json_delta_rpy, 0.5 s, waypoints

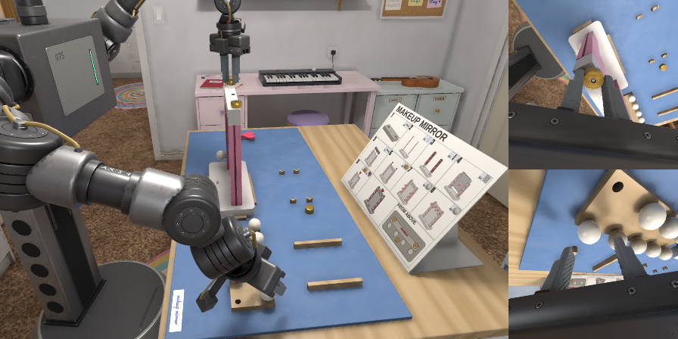R 654 -405 872, 31 48 -82, -84 54 0, 54. L 511 117 1135, 0 -1 -100, 87 -49 0, 25. Base. Camera 672 -888 1386, -8 87 -48, 100 9 0

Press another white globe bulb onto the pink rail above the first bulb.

{"right": {"position": {"x": 1.6, "y": -0.8, "z": -30.6}, "rotation": {"roll": 0.0, "pitch": -0.1, "yaw": 0.0}, "grip": 0.00}, "left": {"position": {"x": 0.8, "y": 0.3, "z": -0.7}, "rotation": {"roll": 0.0, "pitch": -0.1, "yaw": 0.0}, "grip": 0.00}, "base": {"forward": -0.1, "left": 0.0, "turn_left": 0.0}}
